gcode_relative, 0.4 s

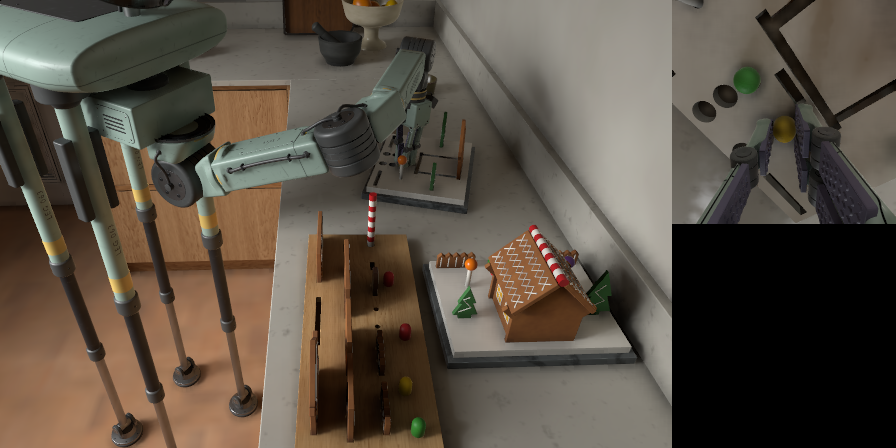R 514 409 53, -2 -6 -100, 95 -32 0, 18. Base. Camera 977 -648 682, -43 69 -59, 85 53 0

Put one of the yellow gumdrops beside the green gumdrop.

G91 G1 X0.0 Y-0.1 Z-1.5 A0.0 B0.0 C0.0 S16.2
